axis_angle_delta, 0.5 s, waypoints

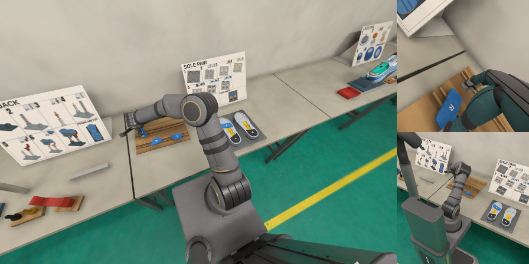R 539 260 42, 0 0 -100, 99 15 0, 79, tips 12 -6 104, 18 85 106, 4 85 105. Base. Head -23 54. Camera 7 131 642, 54 -23 -81, -39 -92 0

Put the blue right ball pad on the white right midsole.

position: 0.1 -0.1 -1.8; rotation: 0.78 -0.55 -0.29 0.5; middle: 0.0 0.0 0.0
base: 0.0 0.0 0.0
